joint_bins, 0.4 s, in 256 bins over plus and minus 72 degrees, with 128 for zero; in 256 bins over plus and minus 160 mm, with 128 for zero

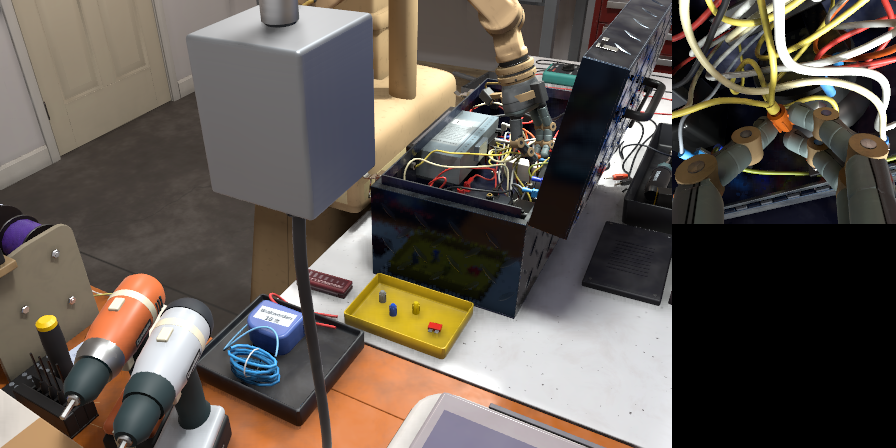R joints -99 40 93 -21 31 -57, 14 426 147, 4 36 -93, -93 35 9, 4, tips 0 -11 122, 10 9 123, -10 6 123. Torso joints 445. Camera 991 669 647, -70 -46 -54, -52 85 -5

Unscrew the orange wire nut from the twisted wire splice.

145 129 131 201 129 55 0 128 128 128 128 127 128 128 128 128 128
